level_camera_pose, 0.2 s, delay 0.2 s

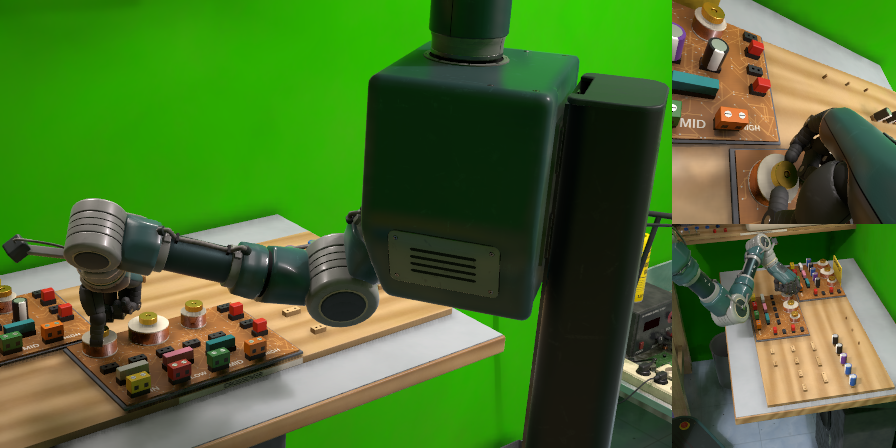R -298 664 1247, 0 100 0, -8 0 100, 14, tips 17 26 106, 17 67 108, 6 43 74, -10 40 66, -21 39 60. Base. Camera 705, 2 36 93, 100 -4 0
R426666562500600500492500600014t500500500i500500500m500500500r500500500l500500500 B500500500

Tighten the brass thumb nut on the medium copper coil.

R426666562500600500489500599000t500505498i501493497m500500499r500500499l500501499
